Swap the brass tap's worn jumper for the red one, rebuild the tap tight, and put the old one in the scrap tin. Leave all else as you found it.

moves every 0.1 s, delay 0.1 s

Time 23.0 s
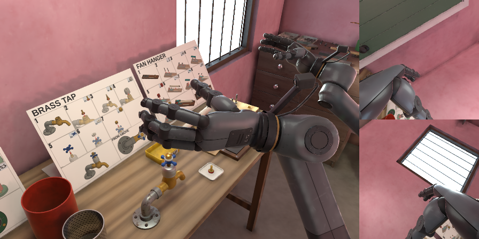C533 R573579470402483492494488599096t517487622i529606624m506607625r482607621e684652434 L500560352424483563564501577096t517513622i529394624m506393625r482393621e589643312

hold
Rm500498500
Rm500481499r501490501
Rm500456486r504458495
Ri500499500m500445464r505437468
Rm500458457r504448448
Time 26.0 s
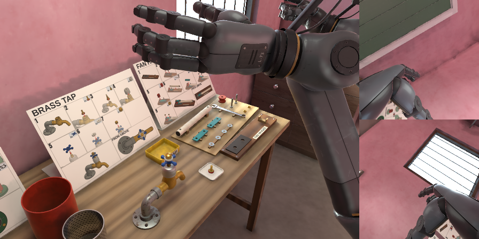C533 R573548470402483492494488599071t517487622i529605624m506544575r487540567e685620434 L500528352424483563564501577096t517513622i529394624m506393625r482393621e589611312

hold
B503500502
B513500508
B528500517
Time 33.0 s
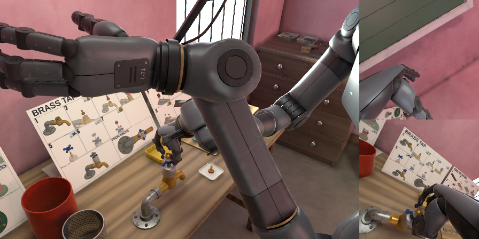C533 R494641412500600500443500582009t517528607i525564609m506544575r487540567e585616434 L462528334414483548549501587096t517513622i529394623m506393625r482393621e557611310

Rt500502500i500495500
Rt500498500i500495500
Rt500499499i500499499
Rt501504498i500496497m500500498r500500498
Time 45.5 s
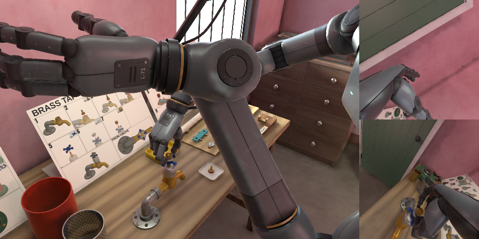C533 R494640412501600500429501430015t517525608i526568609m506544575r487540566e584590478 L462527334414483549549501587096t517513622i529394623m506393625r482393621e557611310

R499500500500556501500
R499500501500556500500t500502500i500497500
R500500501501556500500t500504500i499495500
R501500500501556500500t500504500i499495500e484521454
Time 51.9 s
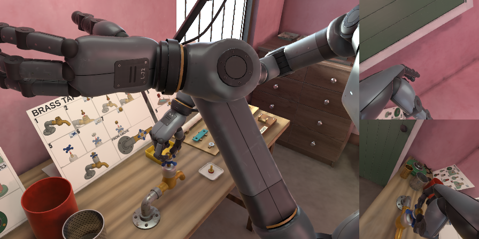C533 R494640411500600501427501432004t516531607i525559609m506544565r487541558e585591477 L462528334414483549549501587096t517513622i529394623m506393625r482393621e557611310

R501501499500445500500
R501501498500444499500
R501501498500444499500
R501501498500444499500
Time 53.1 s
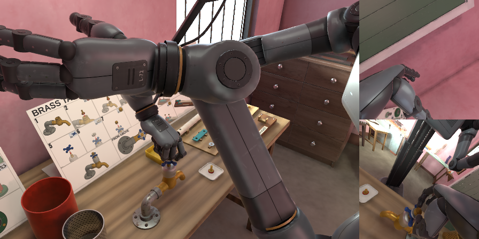C533 R494640410500600500559500419010t516527607i525561609m506545563r487542557e559580461 L462528333414483548549501587096t517513622i529394623m506393625r482393621e557611310

R500499502500556500500t501496500m500498507r500499505 L501500500
R499499501500556500500t501500501m500498507r500498506e542508536
R499500500499556500500m500500506r500499505
R500500501499555500500m500501504r500500504
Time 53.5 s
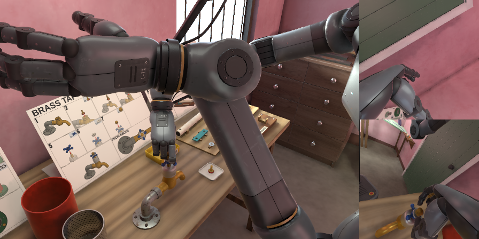C533 R494640411501600501481502402015t517524608i526568609m506543571r487540563e575584476 L462528334414483549549501587096t517513622i529394623m506393625r482393621e557611310

R501499501499553501500m500501503
R501498500499552501500
R500499499499553501500m500500501r500500501e523534487 L500500499
R499500500500555501500
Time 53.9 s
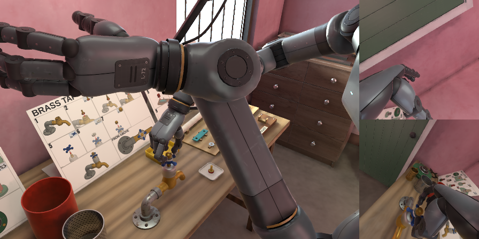C533 R494640412501600500417501444015t517525608i526568609m506544574r487540566e587593477 L462528334414483549549501587096t517513622i529394623m506393625r482393621e557611310

R500500500500556500500
R500499501501557500500t500505500i499495500
R500499501501557501500
R501500500501556501500i499495500e482520453
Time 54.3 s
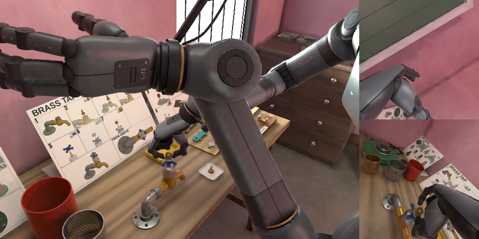C533 R494640412501600499401502513013t517526608i526567609m506544575r487540567e588605466 L462528334414483548549501587096t517513622i529394623m506393625r482393621e557611310

R501500500501556500500i499495500
R501499500501547500500i499495500
R500499499501525500500t500498500i499495500
Rt501499499i500498499
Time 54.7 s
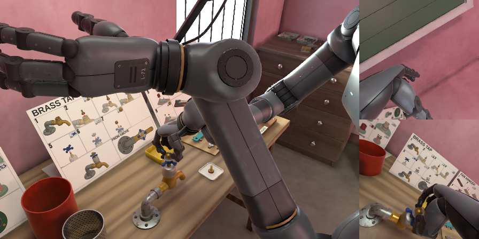C533 R495640412500600499441501581006t517529608i525560610m506544575r487540567e581612444 L462528333414483548549501587096t517513622i529394623m506393625r482393621e557612310

R501499501501501500500t501503498i500495497m500500498r500500498
Rt501508496i499493495m500500497r500500497
R500499499501490500500t501506498i500494497
R500499499500469500500i500494496m500500497r500500497e512494532
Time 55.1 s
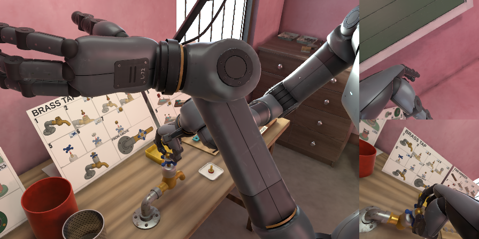C533 R494640412500600500441500581005t517530607i525559609m506544572r487540564e581611445 L462528334414483548549501587096t517513622i529394623m506393625r482393621e557612310

R500499500500452501500t501502499i500496497m500500497r500500497
R500499501500445501500t501501499i500497498m500500497
R500499500500444500500t501502499i500496498m500500497r500500497
R500499499499445500500t500503499i500495497m500500497e510472543
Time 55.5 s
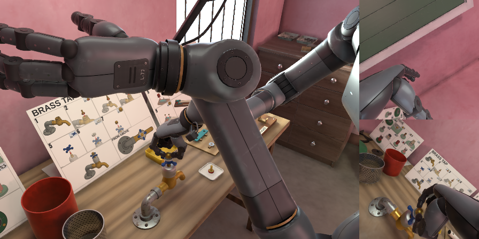C533 R494640412500600501406500533005t518530607i525559609m506544569r487540561e586607461 L462528334414483549549501587096t517513622i529394623m506393625r482393621e557611310

R500499499499445500500t500504499i500494497m500500497r500501497
R500499499499445501500t500505498i500493496m500500497
R500499499499445501500t500506498i499492496r500501498
R500500499499448500500m500501498r500501498
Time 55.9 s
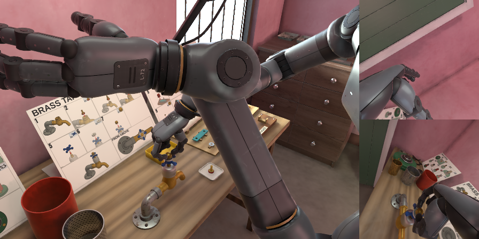C533 R494640411500600501417501445005t517530607i525559608m506544565r487541558e585590479 L462528334414483549549501587096t517513622i529394623m506393625r482393621e557611310

R500500499500449499500t501508498i499490496
R500500499500449500500r500501499
R500500499499447500500
R501500499499446499500
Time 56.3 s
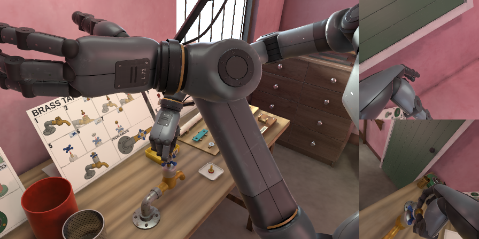C533 R494640411499600501469501405005t517530607i525558609m506545564r486542556e575582478 L462528334414483548549501587096t517513622i529394623m506393625r482393621e557611310

R501501499500444499500
R501501498500444499500
R501501498501444499500t501506498i499494497
R501501499501444500500t500502499i500498499
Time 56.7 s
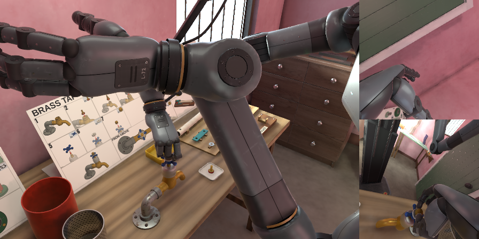C533 R494640411500600499556500417005t517530607i525558609m506545564r486543556e556577459 L462528334414483548549501587096t517513622i529394623m506393625r482393621e557611310

R501501499501454500500t500499500i500501500
R500501498501494499500t500499500i500502500
R500501498501534499500t499498500i500502500e515507524
R500500501500552499500t499497500i500503500
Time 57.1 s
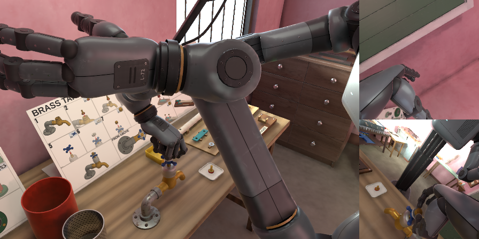C533 R494640410500600500585500447007t517529607i525559609m506545564r486543556e551576451 L462528333414483548549501587096t517513622i529394623m506393625r482393621e557611310

R500499502499555500500t500494500i501508500m500499502r500499502
R500500502500556500500t501493500m500500506r500499505
R500499501500556500500t501497500m500500506r500499505e541507539
R500499500499555500500t500502501m500500506r500499505
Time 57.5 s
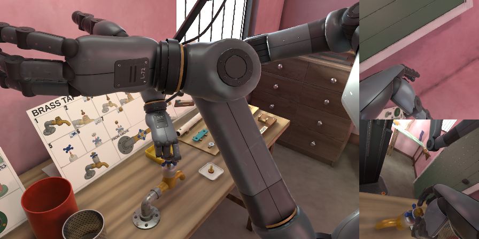C533 R494640411500600501521501402016t517523607i526566609m506544566r487542558e565581469 L462528334414483549549501587096t517513622i529394623m506393625r482393621e557612310

R500500500499553500500m500500505r500499505
R500500501499551500500t500502500m500499505r500499505e536520511
R500499501499551501500
R500499500500553501500
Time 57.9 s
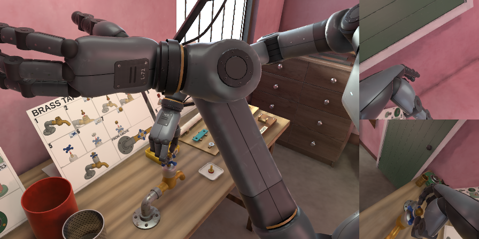C533 R494640412501600501446502416015t517525608i526568609m506544573r487540565e580585479 L462528334414483549549501587096t517513622i529394623m506393625r482393621e557611310

R500499500500554501500e520537482
R500500500500555501500
R500500501501556501500t500501500i500498500
R500500501501557500500t500504500i499495500
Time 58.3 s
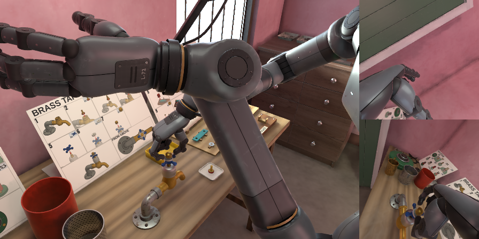C533 R494640412501600499401501490014t517525608i526568609m506543575r487540566e589603468 L462528334414483549549501587096t517513622i529394623m506393625r482393621e557612310

R501500500501557500500t500504500e485523454
R501500499501556500500t500504500i499495500
R501500499502554500500i499495500
R501500499502537500500t500502500i499495500
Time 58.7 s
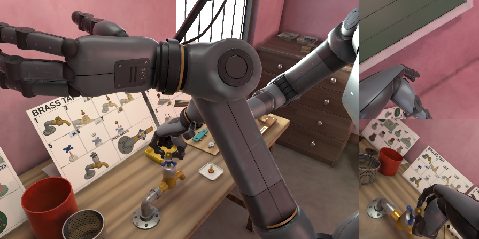C533 R495640412500600498425501566007t517529608i525562609m506543575r487540566e582611448 L462528334414483548549501587096t517513622i529394623m506393625r482393621e557611310

R501499499502516500500t500502500
Rt500499500i500499499
R501500501t501501498i500496497m500500499
R501500500500499500500t501505497i499493495m500500497r500500497
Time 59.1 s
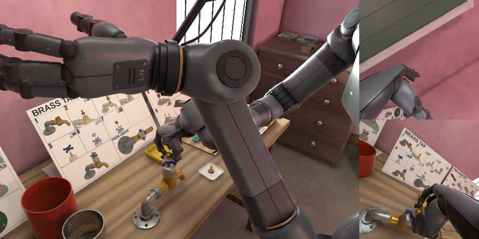C533 R495640412500600500443500582005t517530608i525560610m506543575r487540566e581612443 L462528334414483548549501587096t517513622i529394623m506393625r482393621e557611310

R500500500500482500500t501508496i499491495e506497519
R499499500500461500500m500500497r500500497
R500499500500449500500t501508498i499490496m500500497r500500497
R500499500500447500500m500500497r500500497e518482548
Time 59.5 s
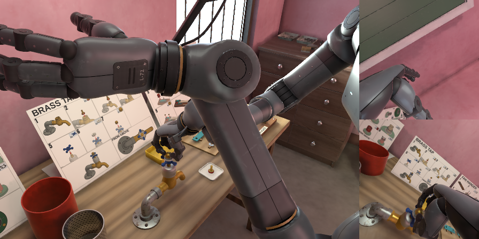C533 R494640412500600500417500556005t517530606i525559609m506544571r487540563e585609456 L462528334414483549549501587096t517513622i529394623m506393625r482393621e557611310

R500499499500447500500i499490495m500500497r500500497
R500500499499446500500m500500497r500500497
R500500499499446500500
R501500499499447500500t502508497m500500497r500501498
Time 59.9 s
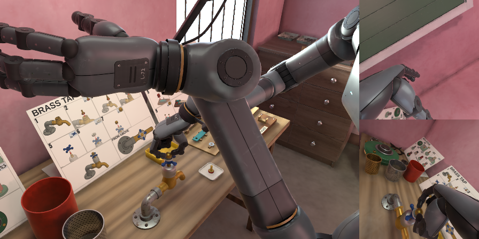C533 R494640412501600501401501489004t516531607i525559610m506544568r487540560e588601470 L462528334414483549549501587096t517513622i529394623m506393625r482393621e557611310

R501500499499448500500
R500501499499449500500
R500501499500448500500m500501498r500501499
R500501499500448500500
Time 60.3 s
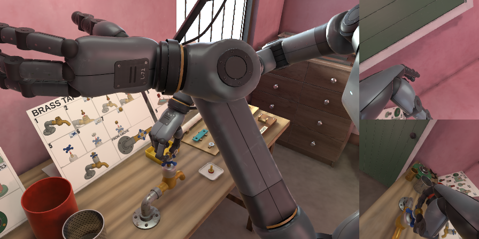C533 R494640411500600501444501417004t516531607i525559609m506544565r487541558e579584479 L462528334414483548549501587096t517513622i529394623m506393625r482393621e557611310

R500501499500447500500
R501501499500447499500t502507497i499491495r500501499
R501501498500446499500t501503499i500496498
R501501498500447499500t499500500i500501500r500499500
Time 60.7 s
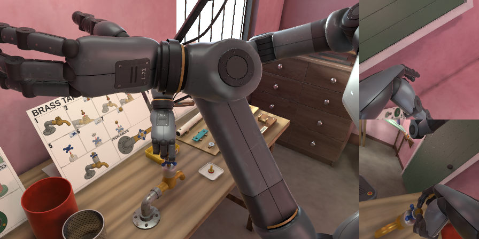C533 R494640411499600501510501400005t516530607i525559609m506545564r487542557e567581471 L462528334414483548549501587096t517513622i529394623m506393625r482393621e557611310

R501501499500478499500t500499500r500499501
R500501499500520499500t500498500i500502500
R501501501500546500500t500497500i500503500
R501500502500553500500t500496501i501504500
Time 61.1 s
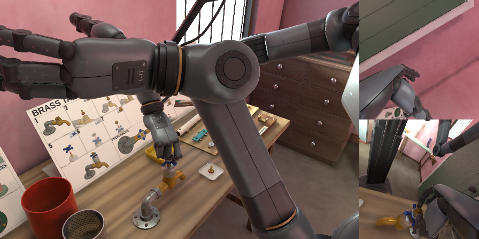C533 R493640410500600501528501404008t516529607i525561609m506545564r487542557e565581469 L462528333414483548549501587096t517513622i529394623m506393625r482393621e557611310

R501499501499553500500t500494501i500507500m500499505r500499504
R500500500499552500500t501497500m500500506r500499505
R499501500499551500500t501500500m500500506r500499506
R499500500499549500500m500500506r500500505
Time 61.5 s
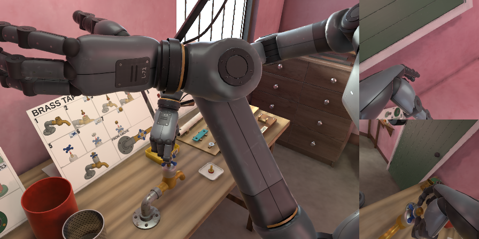C533 R494640412501600501453501412016t517523608i526567609m506544568r487541562e580584479 L462528334414483549549501587096t517513622i529394623m506393625r482393621e557611310

R501499500499550501500m500500505r500500504
R501499500500552501500m500500504
R501499500500553501500
R500500500500554501500
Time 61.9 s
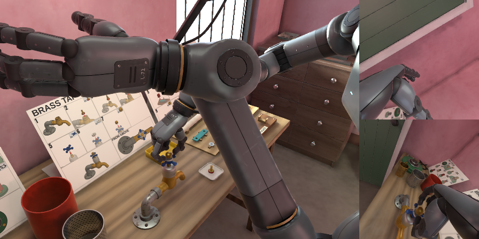C533 R494640412501600500409501458015t517525608i526568609m506544574r487541566e587593477 L462528334414483549549501587096t517513622i529394623m506393625r482393621e557611310

R500500500500555500500t500505500i499495500
R500500500501554500500e486525458
R500500500501554500500i499495500
R500500500501554500500i499495500
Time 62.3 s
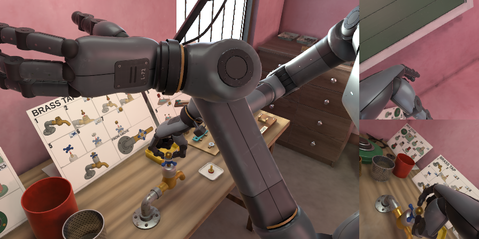C533 R494640412501600499406501535010t517528608i526564609m506544575r487541566e586606462 L462528334414483548549501587096t517513622i529394623m506393625r482393621e557611310

R501500499501545500500t500501500i499495500
R501500499501524500500t500497500i499495500e488502478
Rt501499500i500498499
Rt501503498i500495497m500500498r500500499
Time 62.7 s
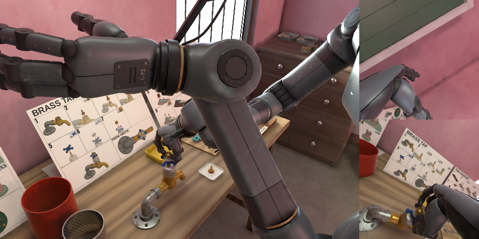C533 R495640412500600499442501581006t517529608i525560610m506544575r487541566e580610446 L462528333414483548549501587096t517513622i529394623m506393625r482393621e557611310

Rt501507497i500494495m500500497r500500497
R501499500501490500500t501510496i499491494
R500498500501469500500t501513495i499487492m500500497r500500497
R499498500500453501500m500500497r500500497
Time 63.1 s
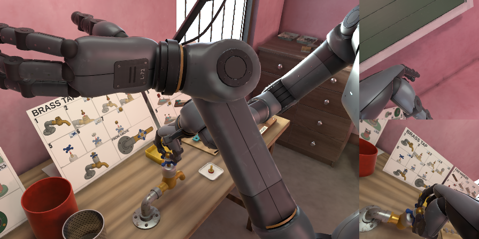C533 R494641412501600500434500575004t518531606i525559609m506544572r487541564e581609451 L462528333414483548549501587096t517513622i529394623m506393625r482393621e557611310

R499498501499447501500t502514495i499485492m500500497e519482549
R499498501499446501500m500500497r500500497
R499498500500447501500m500500497
R499498500500447501500t504514494m500500497r500501497
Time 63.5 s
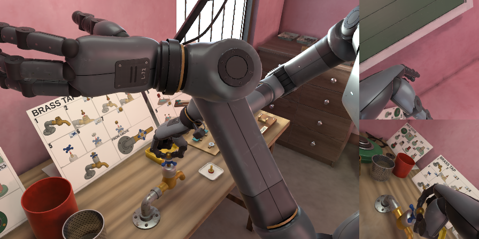C533 R494641412501600500401501516003t516531607i525557609m506544569r487541561e586603466 L462528334414483549549501587096t517513622i529394623m506393625r482393621e557611310

R499498499499446500500
R499498499499447500500m500500497r500501498
R499499499499449500500
R499499499499451500500
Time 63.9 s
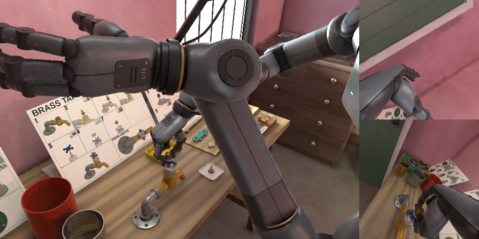C533 R494641411500600502425501434002t515531607i525556609m506544565r487542557e582585480 L462528334414483549549501587096t517513622i529394623m506393625r482393621e557611310

R499499499499451500500m500501499r500501499
R499498498499449500500
R500498497499447500500
R500498497499451499500
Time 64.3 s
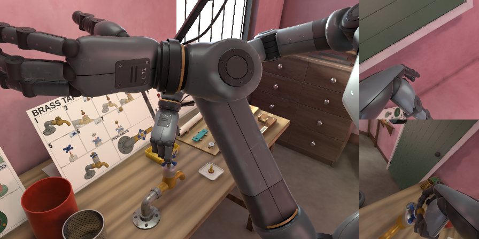C533 R494641411500600502480501402003t515531607i525556609m506545563r486543557e573580477 L463528334414483548549501587096t517513622i529394623m506393625r482393621e557611310

R500498496499471499500
R500498496499490499500
hold
R500498497500499500500t505515493
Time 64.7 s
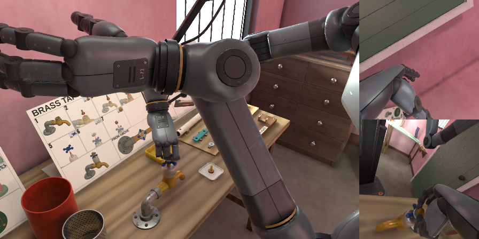C533 R494640411500600500525500403003t516531607i525556609m506545563r486543556e564579469 L462528334414483549549501587096t517513622i529394623m506393625r482393621e557611310

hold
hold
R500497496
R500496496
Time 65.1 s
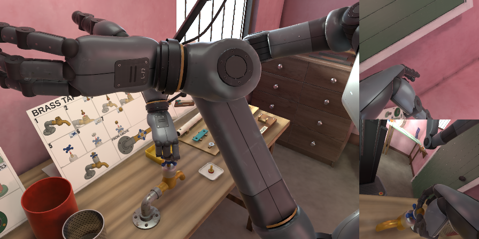C533 R494640411500600500526500403003t516531607i525556609m506545563r486543556e564579469 L462528334414483549549501587096t517513622i529394623m506393625r482393621e557611310

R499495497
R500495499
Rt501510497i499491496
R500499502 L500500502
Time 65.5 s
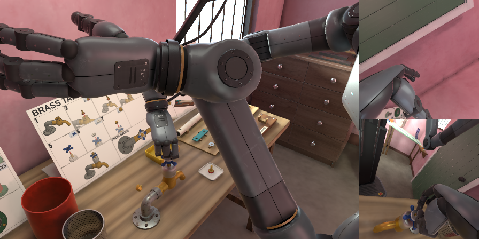C533 R494638410500600500526500403000t518539604i524550605m506545563r486543556e563578469 L462528333414483548549501587096t517513622i529394623m506393625r482393621e557611310

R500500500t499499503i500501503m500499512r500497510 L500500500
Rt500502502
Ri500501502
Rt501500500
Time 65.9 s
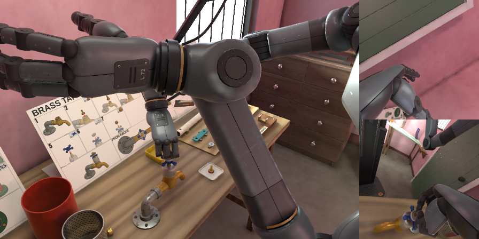C533 R494638410500600500526500403000t517539607i524551609m506544574r487540565e563578469 L462528334414483548549501587096t517513622i529394623m506393625r482393621e557611310

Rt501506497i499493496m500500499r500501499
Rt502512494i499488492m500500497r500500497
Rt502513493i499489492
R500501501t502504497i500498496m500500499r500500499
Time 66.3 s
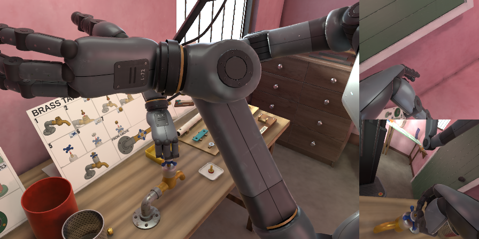C533 R494638410500600500526500403000t517540607i524549608m506544574r487540565e563578469 L462528334414483548549501587096t517513622i529394623m506393625r482393621e557611310

R500503500t501491501i501511500m500500502r500500502
R500504500t501484502i501518501m500500503r500500503
R500503500t500485503
R500502500
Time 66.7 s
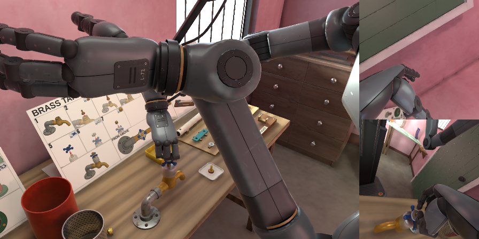C533 R494639410500600500526500403000t517534607i525558608m506544574r487540565e563579468 L462528334414483548549501587096t517513622i529394623m506393625r482393621e557611310

R500502500t500496500
Ri500501500
hold
hold
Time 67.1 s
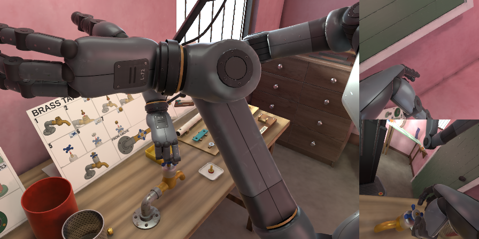C533 R494640410500600500526500403014t517525608i526567609m506544575r487540566e563579468 L462528334414483548549501587096t517513622i529394623m506393625r482393621e557611310

R500500501500522500500
R499501503500544500500
R500501504500552500500
R501499503499552500500e536508522
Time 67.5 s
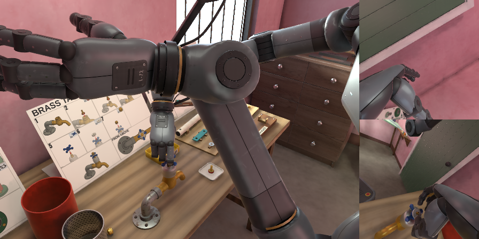C533 R493641411501600501485501401014t517525608i526567609m506544575r487540566e570580474 L462528333414483549549501587096t517513622i529394623m506393625r482393621e557612310

R501499501499551501500e535519512
R500499499499549501500
R500499499499550501500
R500499500500552501500 L500500499
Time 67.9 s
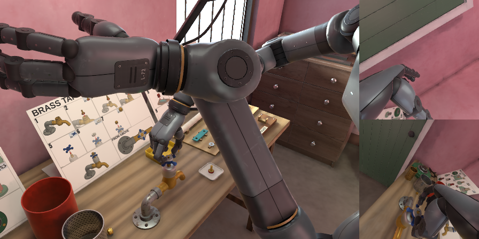C533 R494640412501600500416501445014t517525608i526567609m506544575r487540566e585590479 L462528334414483549549501587096t517513622i529394623m506393625r482393621e557611310

R500500501500554501500
R500499501500554501500
R501500500500554500500
R501500500501554500500t500501499i500499500
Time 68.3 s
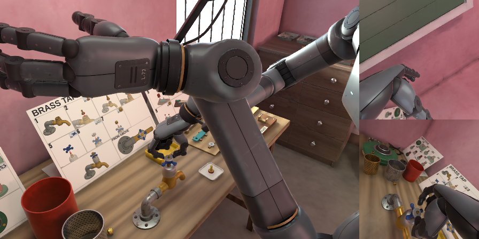C533 R494640412500600499401500511014t517525608i526567609m506544575r487540566e588601470 L462528334414483548549501587096t517513622i529394623m506393625r482393621e557612310

R500500500501555500500t500505499i499495500
R501500500501554500500t500505500
R501500499501538500500i499495500e483506464
R501499499501517500500i499495500
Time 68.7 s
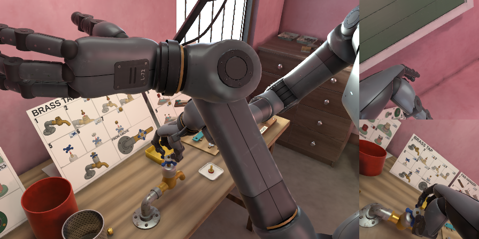C533 R494641412499600499440500580007t517529608i525562609m506544575r487540566e581611446 L462528333414483548549501587096t517513622i529394623m506393625r482393621e557612310

Rt500501500i499495500
R501500501t500502500i499495500 L501499503
Rt500503500i499495500
Rt500504500i499495500
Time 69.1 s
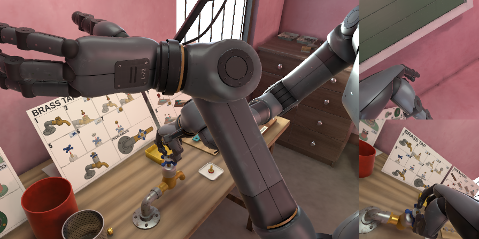C533 R495640412499600500443500582003t517531608i525557609m506544575r487540566e580611445 L462528334414483549549501587096t517513622i529394623m506393625r482393621e557612310

Rt500504500i499495500 L500500498
Rt500504500i499496500
Rt500504500i500499500
Rt500505500
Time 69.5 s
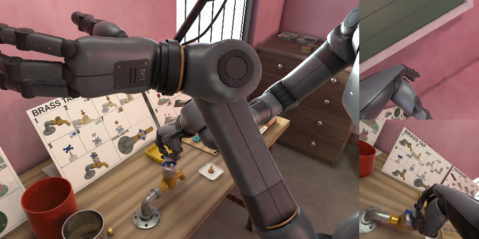C533 R495640412499600500443500582000t517536608i524552610m506544575r487540566e580611445 L462528334414483549549501587096t517513622i529394623m506393625r482393621e557612310

Rt500505499i500501499
R500500499t500501499i500498499
Rt501506497i499492496m500500498r500500499
Rt502510494i499488493m500500497r500500497
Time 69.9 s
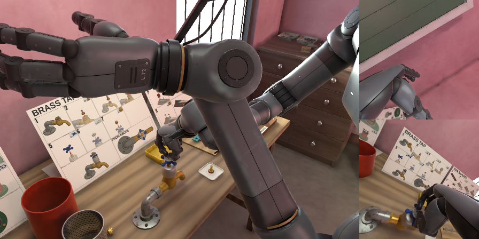C533 R495640412499600500443500582000t517538608i524553609m506544575r487540566e580611445 L462528333414483548549501587096t517513622i529394623m506393625r482393621e557612310

Rt502508496i499491495
Rt502509495i499493496m500500497r500500497
R499500501500485500500t502506497i500495497m500500497r500500497
R499500501500463500500t502507497i500494496m500500497
